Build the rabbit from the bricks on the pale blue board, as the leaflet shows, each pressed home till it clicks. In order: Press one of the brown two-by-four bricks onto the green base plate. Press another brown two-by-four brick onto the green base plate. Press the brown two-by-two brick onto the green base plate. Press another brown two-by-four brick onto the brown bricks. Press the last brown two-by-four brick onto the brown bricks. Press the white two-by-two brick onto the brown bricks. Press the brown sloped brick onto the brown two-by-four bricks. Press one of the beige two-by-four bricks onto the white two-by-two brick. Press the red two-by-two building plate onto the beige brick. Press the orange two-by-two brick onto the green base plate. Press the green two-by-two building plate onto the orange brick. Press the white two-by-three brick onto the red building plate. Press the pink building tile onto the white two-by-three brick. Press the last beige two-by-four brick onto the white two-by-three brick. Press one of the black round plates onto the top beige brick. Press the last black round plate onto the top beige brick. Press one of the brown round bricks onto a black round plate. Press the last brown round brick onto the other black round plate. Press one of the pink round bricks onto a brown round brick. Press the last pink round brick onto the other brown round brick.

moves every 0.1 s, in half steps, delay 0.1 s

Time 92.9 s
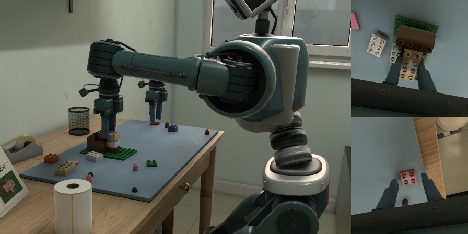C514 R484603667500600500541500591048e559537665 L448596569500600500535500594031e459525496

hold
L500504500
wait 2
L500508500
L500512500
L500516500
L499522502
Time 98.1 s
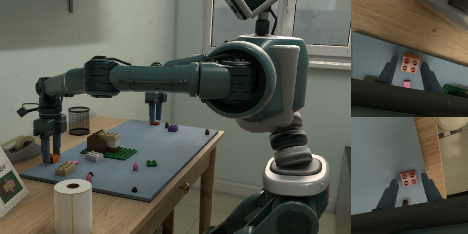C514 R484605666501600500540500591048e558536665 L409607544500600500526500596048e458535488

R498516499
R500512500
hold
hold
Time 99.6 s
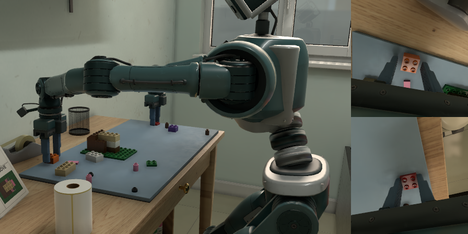C514 R484607666501600500540500592031e557537664 L409607544500600500526500596048e458535488

R489446459
R481462434
R476480417498498499500
R476488415
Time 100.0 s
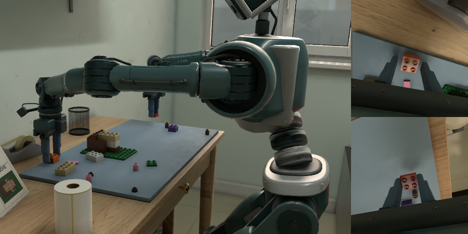C514 R482597660501600500540500592031e556534664 L409607544500600500526500596048e458535488

R477490416500498500500
R475492416e456492485
R472492416500498500500e451490482
R472492419
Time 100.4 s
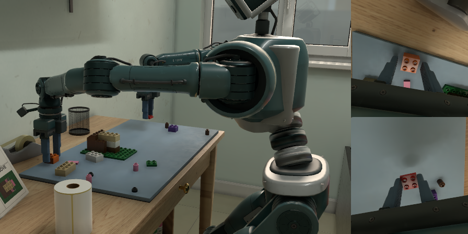C514 R477594639501600500539500592031e548533662 L409607544500600500526500596048e458535488

R473492418
R472490416
R472490416500498500500
R472490416
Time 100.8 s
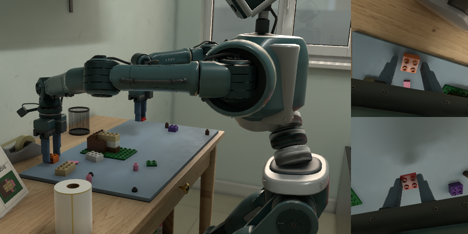C514 R471592621501600500538499592031e536532656 L409607544500600500526500596048e458535488

R472492416499498502500
R472490416
R473490415
R471490414500498500500e445490447
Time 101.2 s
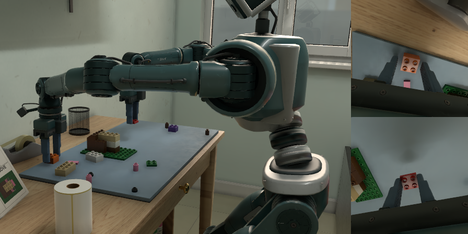C514 R465590603501600500537500593031e525532648 L409607544500600500526500596048e458535488

R470490415e446488442
R472490416500498500500
R475490419
R475492419
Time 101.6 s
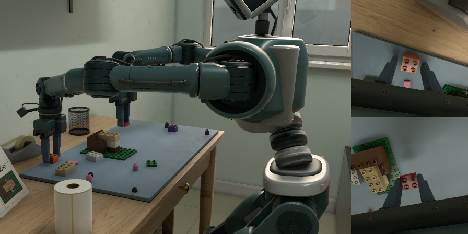C514 R458588585501600500536499593031e513530636 L409607544500600500526500596048e458535488

R475494422499498502500
R483506444
R491518470
R496516489
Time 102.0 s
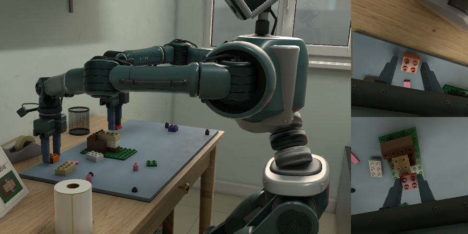C514 R454587569501600500535500594031e506530624 L409607544500600500526500596048e458535488

hold
hold
hold
R499504502
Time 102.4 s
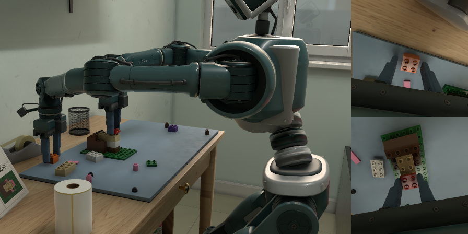C514 R453589568501600500535500594031e505531622 L409607544500600500526500596048e458535488

R498506503
R499506502
R500504500
R500504500
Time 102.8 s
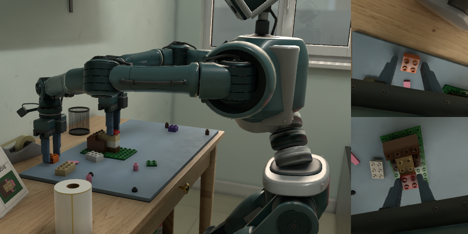C514 R453590568501600500535500594031e505532622 L409607544500600500526500596048e457535488

R502504501
hold
hold
R500504500
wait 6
R498504499
hold
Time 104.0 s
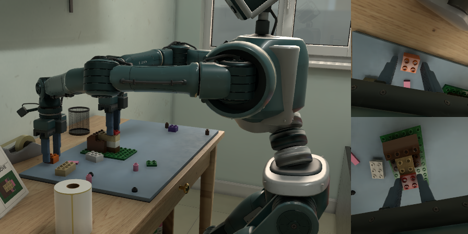C514 R453591568501600499535500594031e505532622 L409607544500600500526500596048e458535488

hold
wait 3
R498502499
hold
hold
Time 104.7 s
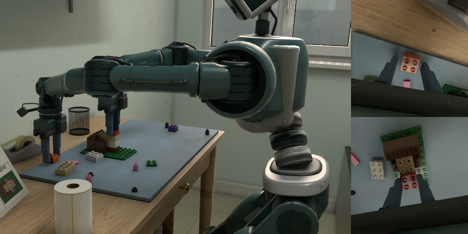C514 R453591568501600500535500594031e505532622 L409607544500600500526500596048e458535488

hold
R500506500
R501512498
R500518497
R500520497
R498520499
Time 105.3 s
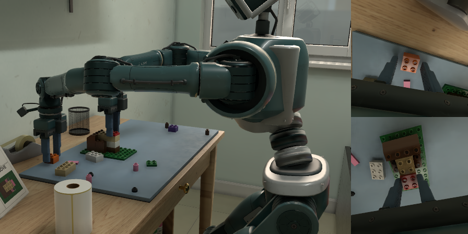C514 R453592568500600500535500594031e505533622 L409607544500600500526500596048e458535488

R498524499 L497502500
R500526500
hold
hold
R500518497
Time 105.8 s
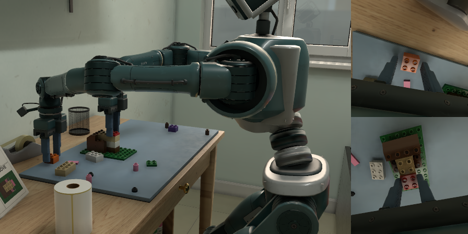C514 R453592568500600500535500594031e505533622 L409607544500600500526500596048e458535488

R500512497
R500506497
R501500498
R501498498
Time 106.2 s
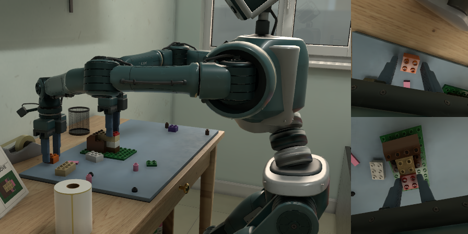C514 R453592567500600500535500594031e505533622 L408607544500600500526500596048e458535488

R500496500
hold
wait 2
R500502500
R500504500500500500515
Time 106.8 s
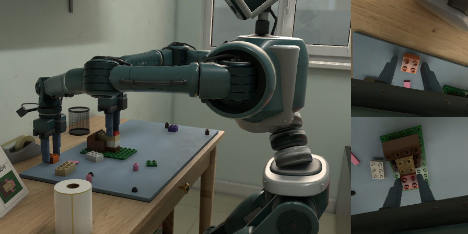C514 R453591567501600500535500594031e505532622 L408607544500600500526500596048e458535488

R500502500500500500513
hold
hold
hold
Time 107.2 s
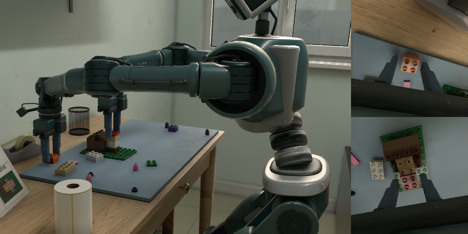C514 R453592567501600500535500594044e505533622 L408607544500600500526500596048e458535488

hold
R502480501
R505462509500500500492
R519470538500504500500
R534494567501510498500
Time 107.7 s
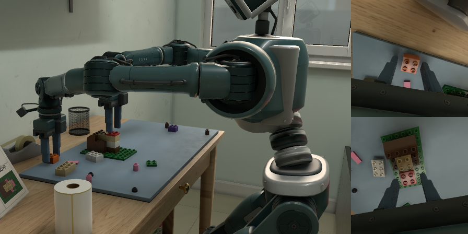C514 R454587569501600500535500594039e505531623 L408607544500600500526500596048e458535488

R540508582501512498500
R541510581500512500500
R541512581500512500500
R541512583498512499500
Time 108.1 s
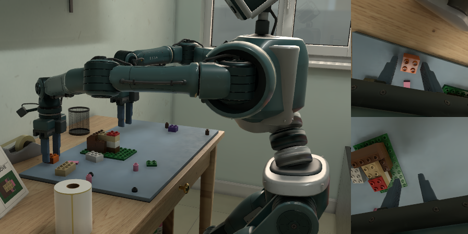C514 R462588586500600500543500590036e514530637 L408607544500600500526500596048e458535488

R543512585500512497500
R541510583501510498500
R541510581500510500500e566498549
R541512581500512500500e566498545
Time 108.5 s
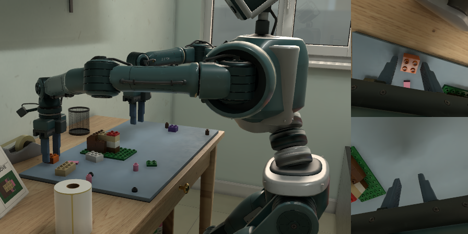C514 R471590604501600500551500586036e527532650 L408607544500600500526500596048e458535488

R542512582501512498500e567502541
R542514582501512498500e568504536
R544516580500512500500
R542516579500512500500
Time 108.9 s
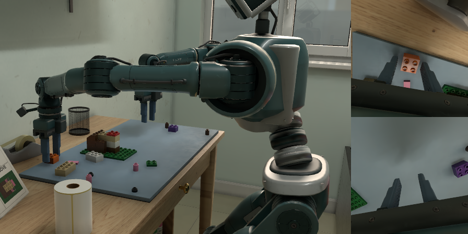C514 R480593622501600499558500581036e542532659 L408607544500600500526500596048e458535488

R542512579501512498500
R544510580501512498500
R545510582500512500500
R545512579500510500500
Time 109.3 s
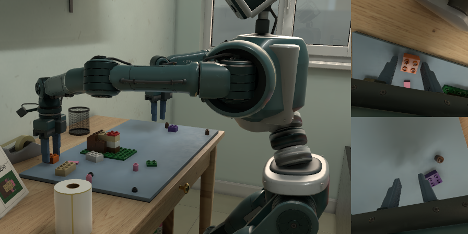C514 R488595637501600500564500576036e557533665 L408607544500600500526500596048e458535488

R537522573500510500500
R528534561500510500500
R516542535
R504538511
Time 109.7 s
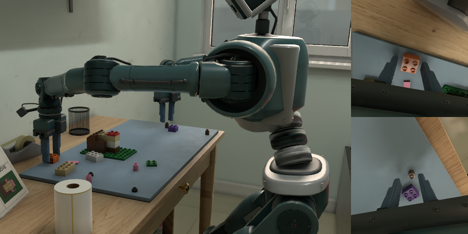C514 R497601653501600499571500571036e569535666 L408607544500600500526500596048e458535488

R500524500
hold
hold
hold
L500500500500500500460
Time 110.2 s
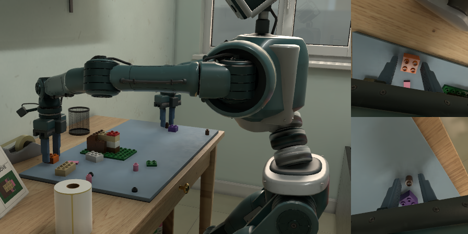C514 R497606654501600499571500571036e569536666 L408607544500600500526500596048e458535488

L500500500500500500460
L500500500500500500460
L500500500500500500464
hold
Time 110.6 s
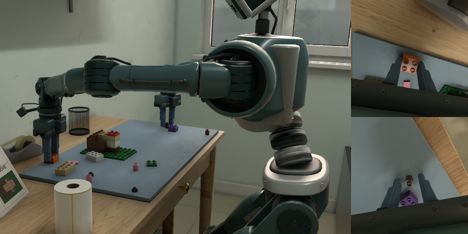C514 R497606654501600499571500571036e569536666 L408607544500600500526500596031e458535488

hold
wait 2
L502480501
L507460501
L528452500
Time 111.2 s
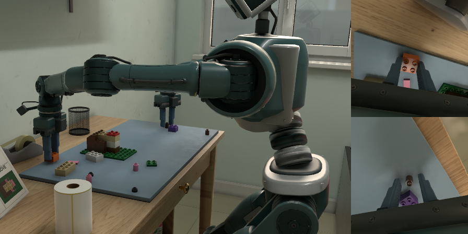C514 R497606654501600499571500571036e569536666 L409604544500600500526500596031e458534488

L556458501500502500500
L574474503500504500500
L586490504501504498500
L592498504500504497500
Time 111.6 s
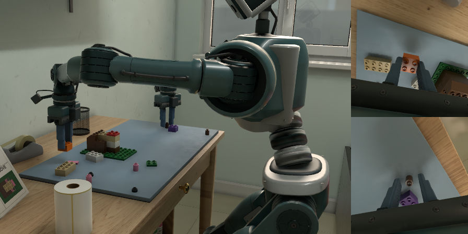C514 R497606654501600499571500571036e569536666 L421597544499600500528500596031e457528480

L592498506500504497500
L591498508500504497500
L591500511500504500500
L588502518500504500500e501486508
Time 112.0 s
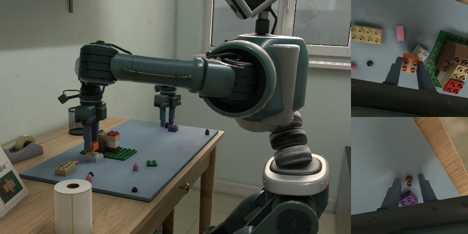C514 R497606654501600499571500571036e569536666 L441596546500600500531500595031e458525474

L583504530498506499500
L576508542498506499500
L564516548501504498500
L538528533501502498500
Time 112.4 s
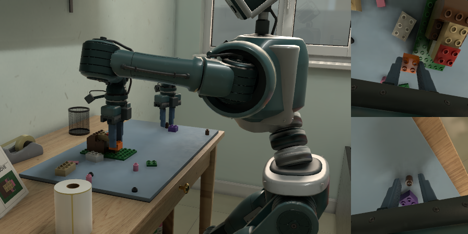C514 R497606654501600499571500571036e569536666 L456597552500600499534501594031e458524479

L513534513500502500500
L502524501
hold
hold
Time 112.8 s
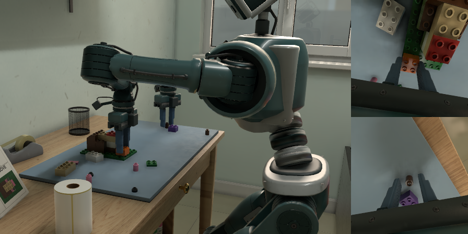C514 R497606654501600499571500571036e569536666 L461603556500600500535500593031e458527484

hold
L497502500
hold
L498502499
L498502499
L498504499
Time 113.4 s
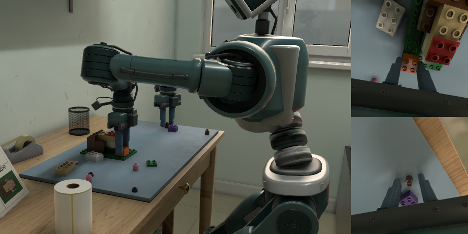C514 R497606654501600499571500571036e569536666 L461603556500600500535500594031e458527484

L498504499
hold
hold
hold
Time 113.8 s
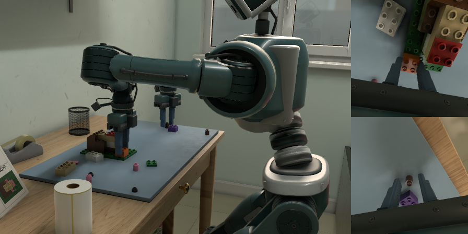C514 R497606654501600499571500571036e569536666 L461604556500600500535500593031e457527484

L498500499500502500500
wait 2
L500502500
L500504500
L501506498
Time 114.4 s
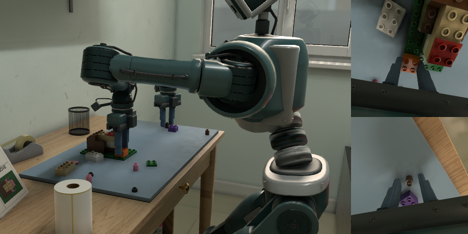C514 R497606654501600499571500571036e569536666 L460604556500600500536500593031e457527484

hold
hold
L500504500
L502504501
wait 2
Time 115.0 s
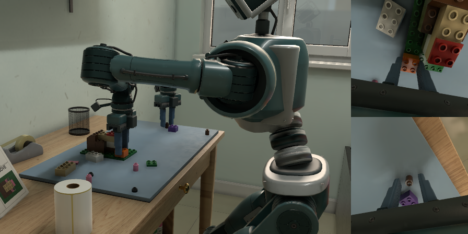C514 R497606654501600499571500571036e569536666 L460604556500600500536500593031e457528484

hold
L500506500
L502510501
L502514501
L502518501
L502518501
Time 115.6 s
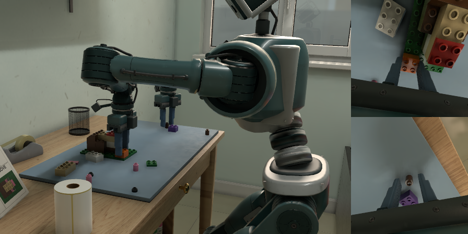C514 R497605654501600499571500571036e569536666 L460605556500600500536500593031e457528484

L500520503
hold
hold
L502520501
hold
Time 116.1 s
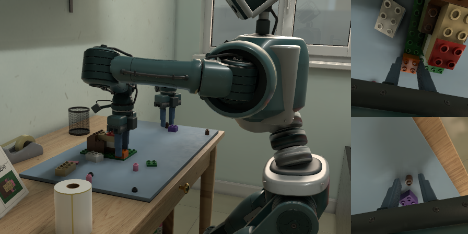C514 R497605654501600499571500571036e569536666 L460606556499600500536500593031e457528484

L502518501
L502512501
L502506501
L502502501
L502498501
L500496500
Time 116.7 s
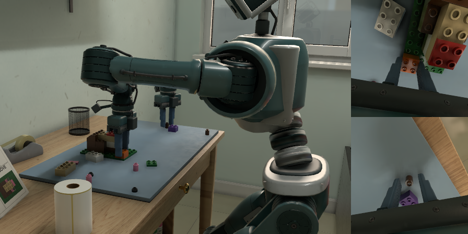C514 R497606654501600499571500571036e569537666 L460606556499600500536500593031e457528484

L500494500
hold
hold
hold
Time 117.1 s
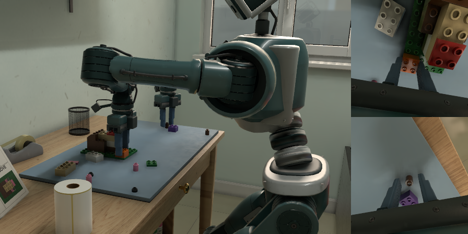C514 R497605654501600499571500571036e569536666 L461605556500600500536500593031e457528484

L500502500
L500504500502500501514
hold
hold
hold
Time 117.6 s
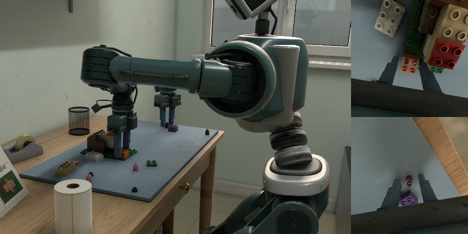C514 R497605654501600499571500571036e569536666 L461605556500600500536500593044e457528484

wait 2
L503480500
L507464498500498500503
L523468490500486500500
L540486481500476500500
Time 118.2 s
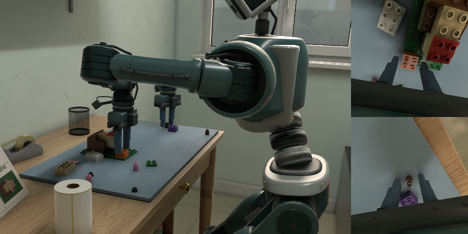C514 R497606654501600499571500571036e569536666 L461602555499600500536500593046e458526483

L551498474500470500500e501488486
L554506471500468500500e501490486
L556508471500468500500e501496488
Re497494500 L556508471498468499500e500500490
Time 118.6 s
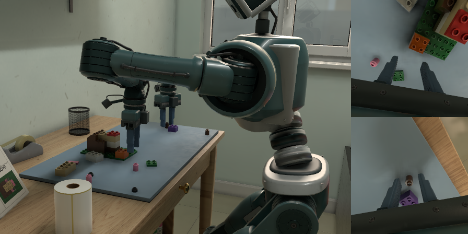C514 R497605654501600499571500571036e569536666 L471600550499600501516500599048e458524480

L552508473500468497500e500502490
L547512476501470498500e501504496
L530524485500482500500
L512530494
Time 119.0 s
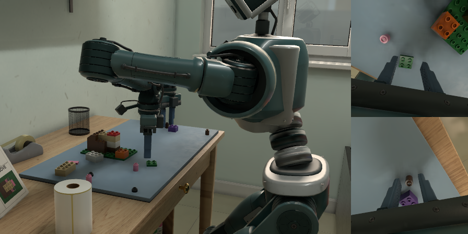C514 R497606654501600499571500571036e569536666 L483602544500600501492499600048e458524478

L503522500
hold
L500500500
hold
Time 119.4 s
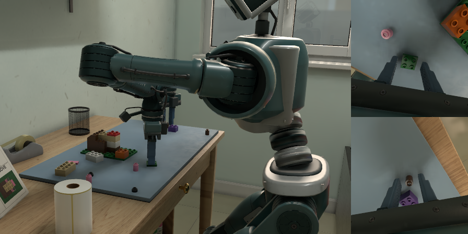C514 R497606654501600499571500571036e569536666 L484606544499600500490500599048e458526479

hold
L500502500
L503506500501498498500
L503510500
L501512498
L500510500
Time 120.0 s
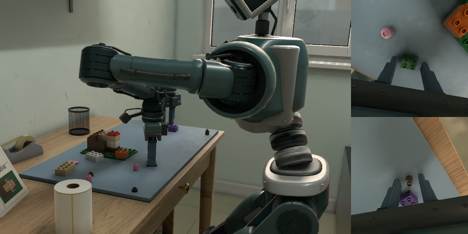C514 R497606654501600499571500571036e569536666 L484607543500600501489499599048e458527478

L502508501
hold
hold
hold
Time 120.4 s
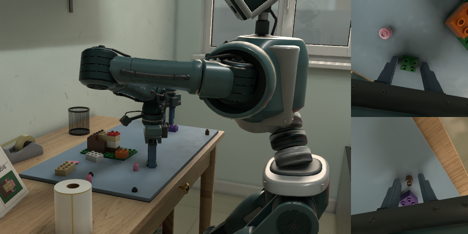C514 R497606654501600499571500571036e569536666 L485609543500600501489499599048e457528479

L500500500500500500460
L500500500500500500460
L500500500500500500460
L500500500500500500461
hold
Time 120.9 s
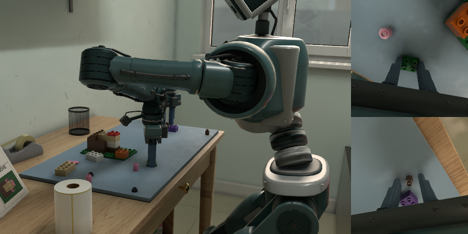C514 R497606654501600499571500571036e569536666 L485609543500600501489499599031e457528479

hold
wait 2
L498480499
L497460500
L488448506500506500500
